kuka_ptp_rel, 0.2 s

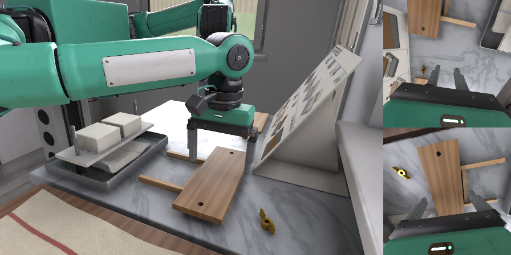R joints 82 39 -80 85 -97 94 -46, 669 -239 838, 0 0 -100, -100 -2 0, 105. L joints 104 9 -103 86 105 -81 -14, 579 -57 894, 0 0 -100, -100 -2 0, 36. Torso joints 505. Base. Camera 793 -641 1089, -39 83 -39, 90 43 1

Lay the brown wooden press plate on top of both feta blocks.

L: PTP_REL {A1 -2.47, A2 2.11, A3 -1.32, A4 -4.85, A5 -1.49, A6 0.50, A7 -6.73}
